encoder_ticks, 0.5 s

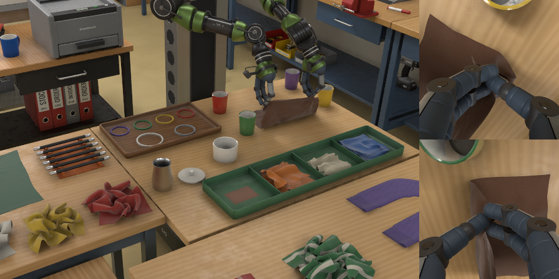R joints -41 -8 90 -37 -55 -120, 402 -16 96, 6 0 -100, -100 7 -6, 0, tips 0 -9 144, 12 3 146, -12 3 144. L joints -11 -15 95 -29 -44 -134, 421 193 85, 5 0 -100, 94 34 5, 0, tips 0 5 144, 12 1 145, -12 -4 147. Torso joints 834. Base. Camera 1860 -1159 1003, -73 46 -50, 52 85 1
1577,1954,3076,1631,1426,682,0,0,-9,144,12,3,146,-12,3,144,1922,1873,3127,1721,1544,518,0,0,5,144,12,1,145,-12,-4,147,834,0,0,2048

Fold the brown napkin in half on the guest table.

1498,1912,3053,1526,1442,835,0,0,5,137,12,-9,140,-12,-4,140,1898,1821,3110,1620,1622,644,0,0,-11,136,12,12,140,-12,10,140,834,0,0,2048
